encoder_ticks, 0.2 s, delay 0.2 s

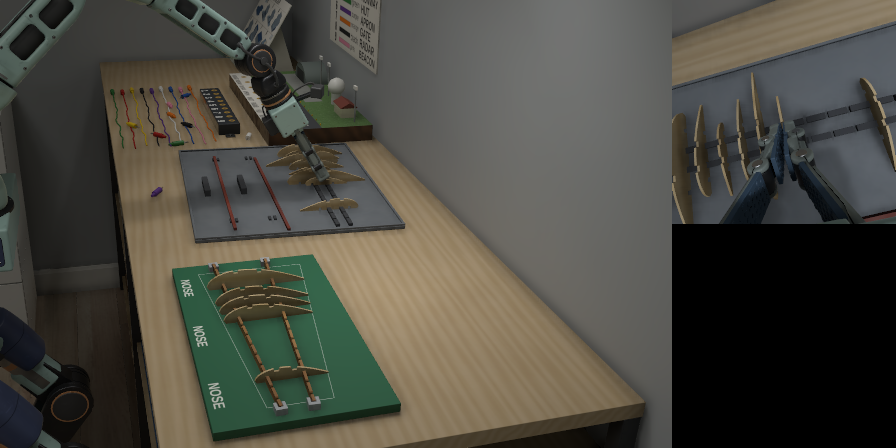R joints -26 43 -16 86 1 24 19, 710 145 897, 49 -3 -87, -6 -100 0, 2. Torso joints 305. Base. Camera 250 -1455 1537, 27 87 -42, 96 -28 3
1749,2532,1870,3026,2064,2326,2268,2,305,0,0,2048

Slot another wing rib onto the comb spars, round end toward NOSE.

1789,2460,1883,3062,2062,2354,2223,0,305,0,0,2048
